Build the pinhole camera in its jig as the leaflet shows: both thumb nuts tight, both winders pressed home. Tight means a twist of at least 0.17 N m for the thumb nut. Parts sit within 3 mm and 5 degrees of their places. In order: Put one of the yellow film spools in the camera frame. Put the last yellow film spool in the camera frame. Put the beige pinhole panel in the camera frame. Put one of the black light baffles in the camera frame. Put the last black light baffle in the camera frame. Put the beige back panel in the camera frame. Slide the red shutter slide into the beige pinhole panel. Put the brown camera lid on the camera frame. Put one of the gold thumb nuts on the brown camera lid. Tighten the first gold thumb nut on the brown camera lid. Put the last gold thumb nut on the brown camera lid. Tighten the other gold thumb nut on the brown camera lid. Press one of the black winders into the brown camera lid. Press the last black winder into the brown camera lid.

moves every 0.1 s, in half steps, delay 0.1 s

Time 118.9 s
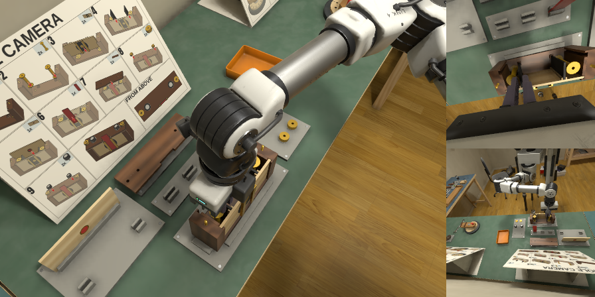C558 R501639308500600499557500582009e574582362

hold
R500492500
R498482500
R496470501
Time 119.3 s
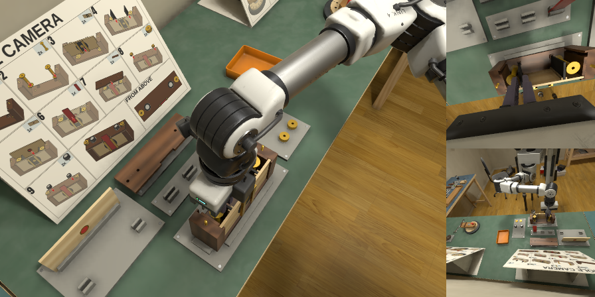C558 R501638308500600499557501582009e574581361

R494464499502498500500
R488470500500492500500
R482484498500486500505e483504494
R475494497500482500500
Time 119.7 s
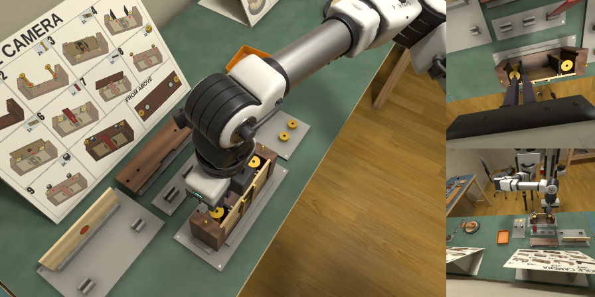C558 R499632308500600500554500584009e572579360

R469498496500478500503
R463500495500472500500
R457502496500468500500
R453504494500464500500
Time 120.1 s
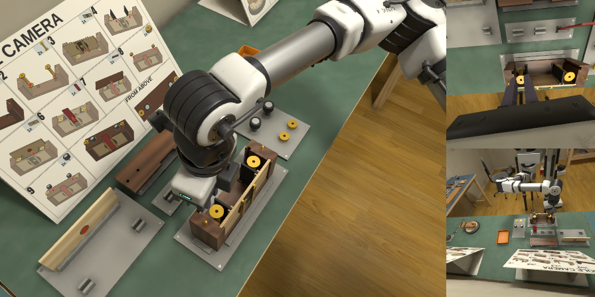C558 R494631307500600500541500591014e568581358

R449504495500462500503
R447502493500462500500
R447500493500462502504
R446500491500462502500
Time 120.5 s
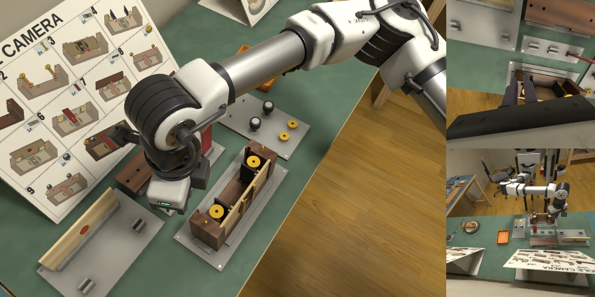C558 R483632306501600499515500599015e559583354

R447502493500462500500
R447502493500462500500
R449502493500462502503
R449502493500462502500
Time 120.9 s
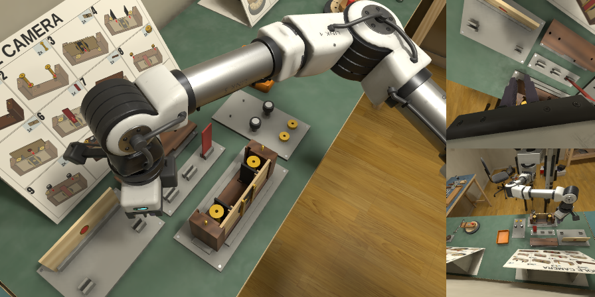C558 R471632304501600500484501599019e548586347

R449502493500462502500
R447504495500462500500
R447504495500462500503
R447504495500462502500
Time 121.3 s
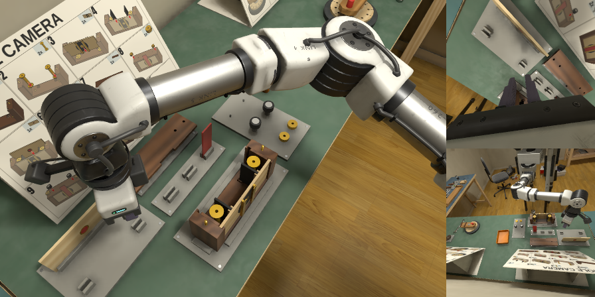C558 R460633303501600500458501591022e540587340

R447502495500462502500
R447500495500462502500
R447500493500464502500
R453500494500468502500
